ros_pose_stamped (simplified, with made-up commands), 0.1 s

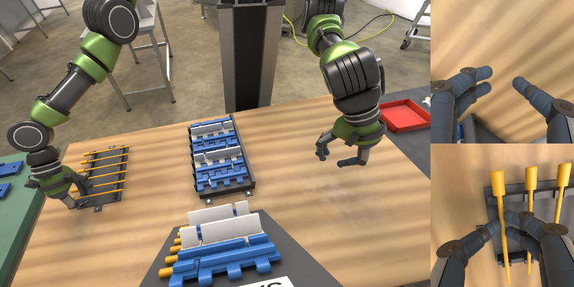R 617 -445 41, -8 -3 -100, -93 -35 8, 2, tips 0 -10 145, 12 10 146, -12 10 146. L 444 265 122, -4 -7 -100, 49 87 -9, 25, tips 0 22 145, 12 -20 146, -12 -21 147. Base. Camera 791 58 576, -61 -20 -77, -19 98 -10
right_pose: {position: {x: 0.6171, y: -0.4453, z: 0.0414}, orientation: {x: 0.820, y: -0.571, z: -0.024, w: 0.035}}
right_gripper: {position: 0.0022}
right_thumb: {thumb_x: 0.0000, thumb_y: -0.0095, thumb_z: 0.1453}
right_index: {index_x: 0.0115, index_y: 0.0098, index_z: 0.1460}
right_middle: {middle_x: -0.0115, middle_y: 0.0098, middle_z: 0.1460}
left_pose: {position: {x: 0.4435, y: 0.2649, z: 0.1217}, orientation: {x: -0.254, y: -0.966, z: 0.042, w: 0.011}}
left_gripper: {position: 0.0252}
left_thumb: {thumb_x: 0.0000, thumb_y: 0.0216, thumb_z: 0.1455}
left_index: {index_x: 0.0115, index_y: -0.0204, index_z: 0.1461}
left_middle: {middle_x: -0.0115, middle_y: -0.0208, middle_z: 0.1468}
base: {forward: 0.0000, left: 0.0000, turn_left: 0.000}

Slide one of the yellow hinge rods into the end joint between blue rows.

right_pose: {position: {x: 0.6089, y: -0.4206, z: 0.0511}, orientation: {x: 0.820, y: -0.571, z: -0.025, w: 0.035}}
right_gripper: {position: 0.0002}
right_thumb: {thumb_x: 0.0000, thumb_y: -0.0046, thumb_z: 0.1433}
right_index: {index_x: 0.0115, index_y: 0.0060, index_z: 0.1447}
right_middle: {middle_x: -0.0115, middle_y: 0.0061, middle_z: 0.1447}
left_pose: {position: {x: 0.4435, y: 0.2650, z: 0.1216}, orientation: {x: -0.254, y: -0.966, z: 0.042, w: 0.011}}
left_gripper: {position: 0.0253}
left_thumb: {thumb_x: 0.0000, thumb_y: 0.0218, thumb_z: 0.1451}
left_index: {index_x: 0.0115, index_y: -0.0205, index_z: 0.1461}
left_middle: {middle_x: -0.0115, middle_y: -0.0206, middle_z: 0.1467}
base: {forward: 0.0001, left: 0.0000, turn_left: 0.000}
